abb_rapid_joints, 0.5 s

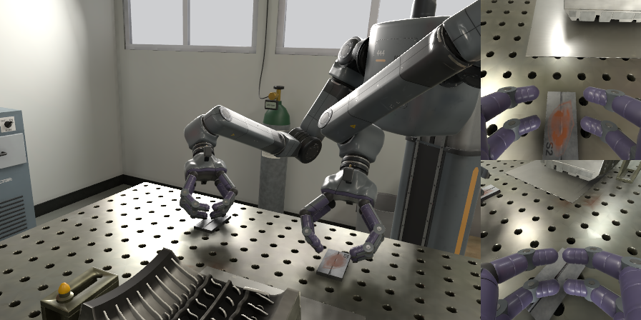R joints 21 11 -24 97 60 -82 37, 646 47 26, 7 76 -64, 100 -9 1, 4, tips 22 -12 156, 22 12 156, -22 12 156, -22 -11 156. L joints -59 130 33 135 -132 80 46, 453 300 39, 45 46 -77, 71 -71 0, 56, tips 22 37 163, 22 -37 163, -22 -37 163, -22 37 163. Torso joints 666. Camera 844 837 402, -31 -91 -27, -95 31 4
T_ROB_R: MoveAbsJ [21.0,10.9,-23.7,96.9,60.4,-81.7,36.6], vmax, fine, tool0;
T_ROB_R: g_MoveTo 4.4;
T_ROB_R: Set_thumb [22.1,-12.0,155.8];
T_ROB_R: Set_index [22.1,11.6,155.9];
T_ROB_R: Set_middle [-22.1,12.2,155.9];
T_ROB_R: Set_ring [-22.1,-11.4,155.8];
T_ROB_L: MoveAbsJ [-58.9,129.8,32.8,134.6,-131.8,80.0,46.2], vmax, fine, tool0;
T_ROB_L: g_MoveTo 55.7;
T_ROB_L: Set_thumb [22.1,37.5,162.7];
T_ROB_L: Set_index [22.1,-37.4,162.6];
T_ROB_L: Set_middle [-22.1,-37.1,162.7];
T_ROB_L: Set_ring [-22.1,37.1,162.7];
Set_torso [665.8];

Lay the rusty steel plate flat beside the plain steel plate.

T_ROB_R: MoveAbsJ [20.7,10.9,-23.7,96.4,60.4,-81.4,36.1], vmax, fine, tool0;
T_ROB_R: g_MoveTo 4.6;
T_ROB_R: Set_thumb [22.1,-12.1,156.1];
T_ROB_R: Set_index [22.1,12.5,156.5];
T_ROB_R: Set_middle [-22.1,14.4,157.5];
T_ROB_R: Set_ring [-22.1,-16.4,158.7];
T_ROB_L: MoveAbsJ [-60.8,133.6,31.4,132.5,-132.6,77.7,49.6], vmax, fine, tool0;
T_ROB_L: g_MoveTo 55.3;
T_ROB_L: Set_thumb [22.1,37.4,162.6];
T_ROB_L: Set_index [22.1,-37.3,162.8];
T_ROB_L: Set_middle [-22.1,-37.3,162.8];
T_ROB_L: Set_ring [-22.1,37.3,162.8];
